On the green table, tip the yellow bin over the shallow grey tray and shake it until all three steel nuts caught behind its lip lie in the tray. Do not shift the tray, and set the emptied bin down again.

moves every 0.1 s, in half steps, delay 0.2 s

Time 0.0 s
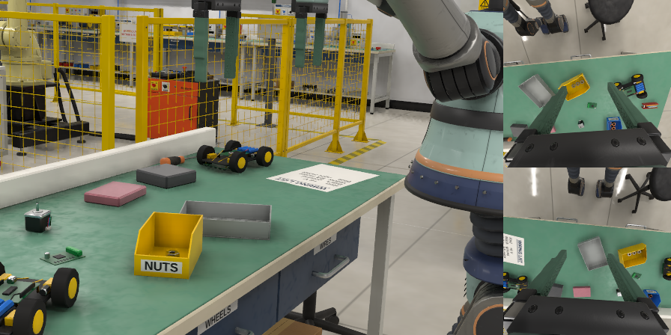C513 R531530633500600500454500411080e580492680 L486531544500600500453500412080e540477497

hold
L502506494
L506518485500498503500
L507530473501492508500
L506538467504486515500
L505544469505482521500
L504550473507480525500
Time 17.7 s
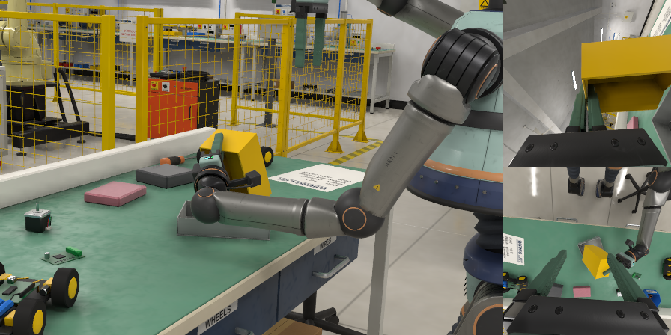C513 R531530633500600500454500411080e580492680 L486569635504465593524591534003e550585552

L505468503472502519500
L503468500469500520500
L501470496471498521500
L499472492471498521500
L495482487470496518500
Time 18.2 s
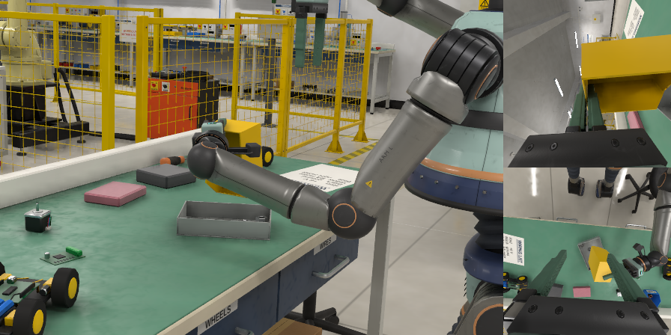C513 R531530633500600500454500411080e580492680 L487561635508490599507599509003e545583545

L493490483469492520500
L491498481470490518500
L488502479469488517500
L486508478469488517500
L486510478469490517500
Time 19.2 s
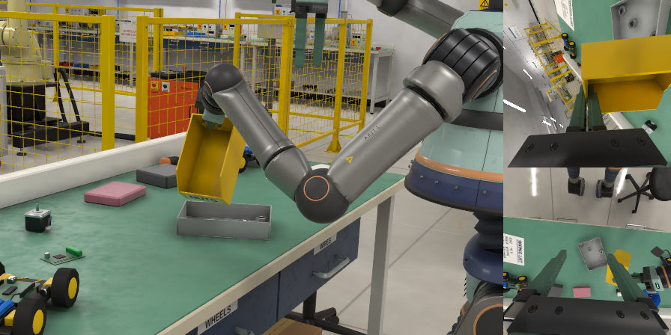C513 R531530633500600500454500411080e580492680 L481561625485547587478584450002e531572529

L480516473466490510500
L477518474466490510500
L477520474466488510500
L476520471464488509500
L476520468465490508500
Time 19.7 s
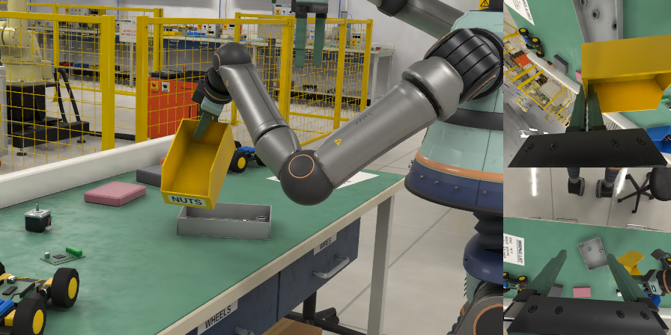C513 R531530633500600500454500411080e580492680 L475566618470570565476561424002e525565528

L475520470465490508500
L475524470464488506500
L478530472465488505500
L480540473465488505500
L480556476465490505500
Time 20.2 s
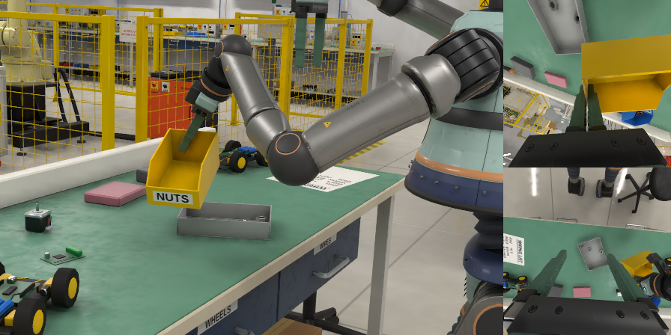C513 R531530633500600500454500411080e580492680 L468573610459584535482530406002e520558532

L482572477468492504500
L486590478474494502500
L489598480484496501500
L494594488
L498580496
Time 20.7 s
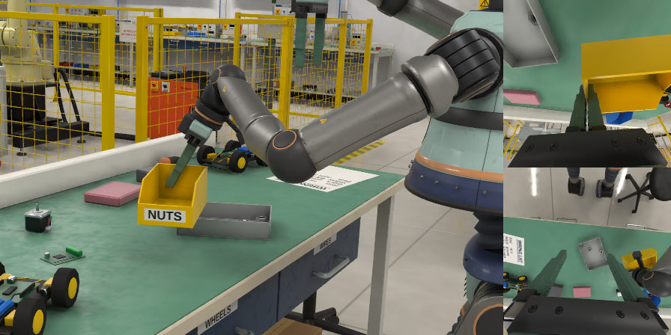C513 R531530633500600500454500411080e580492680 L463593604454588507489502401003e520558537

L500566500
L500552500
L500534500
L501524498e500502500
L500510500
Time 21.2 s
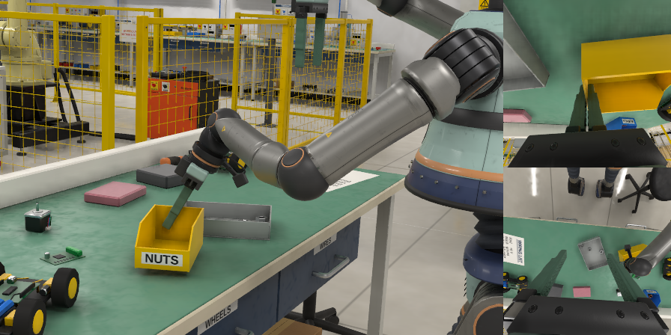C513 R531530633500600500454500411080e580492680 L462612603453588506489501401002e524565537

hold
hold
hold
L500500500498498499518
hold
hold
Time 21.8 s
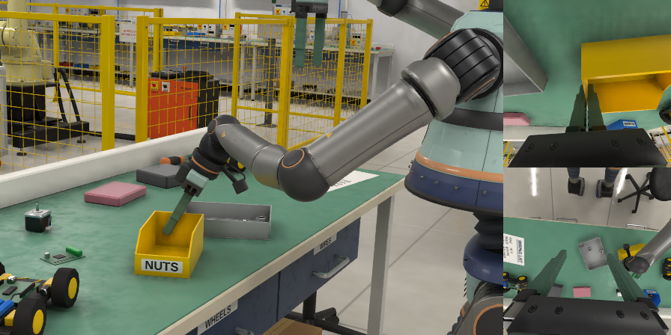C513 R531530633500600500454500411080e580492680 L462614603453588506489501401002e525566537

hold
L506492499500500500512
L510478500
L516458499500500500514
L521438498
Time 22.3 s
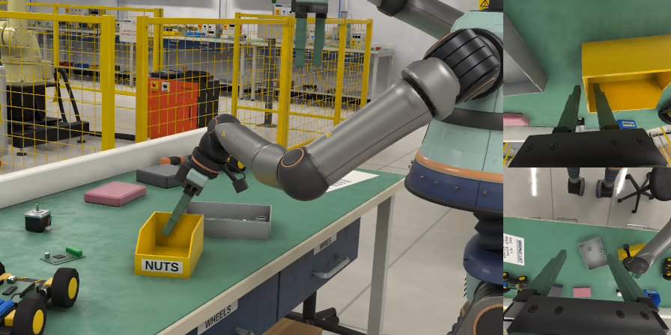C513 R531530633500600500454500411080e580492680 L463613603454589505490500401029e524565537

L527422497500500500514
L529410496
L529406496500500500516
L527412497e481470503
L520426499498500499516
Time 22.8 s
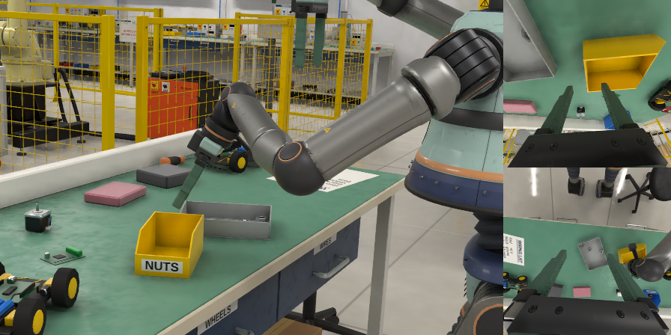C513 R531530633500600500454500411080e580492680 L469595602453588505490500401055e522562535

L514444500
L510466500
L504486498500500500500
L500496500
hold
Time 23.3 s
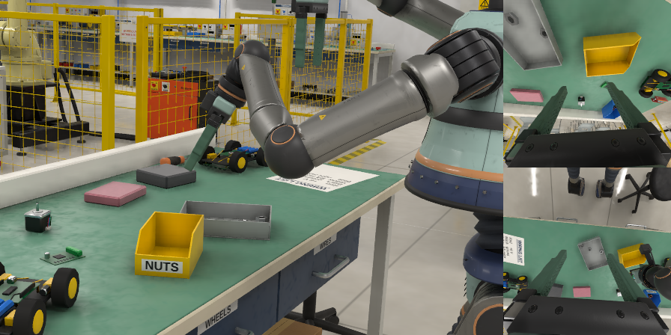C513 R531530633500600500454500411080e580492680 L474577601454588505490500401080e518556536

hold
hold
hold
hold
hold
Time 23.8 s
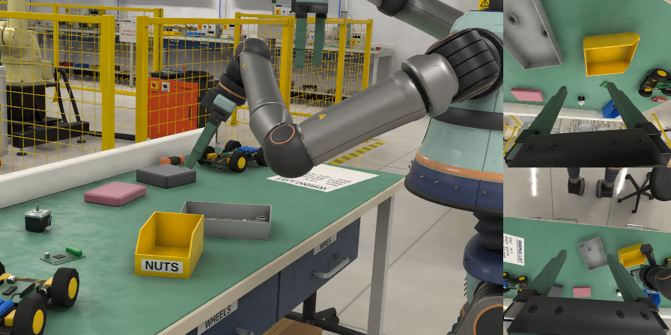C513 R531530633500600500454500411080e580492680 L474577601453588505490500401080e518556537

hold
hold
hold
hold
hold
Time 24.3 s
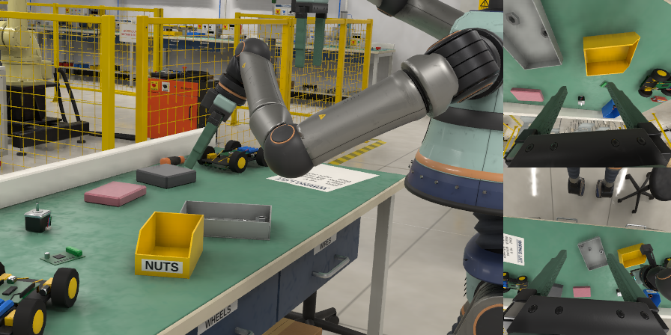C513 R531530633500600500454500411080e580492680 L474577601453588505490500401080e518556537

done
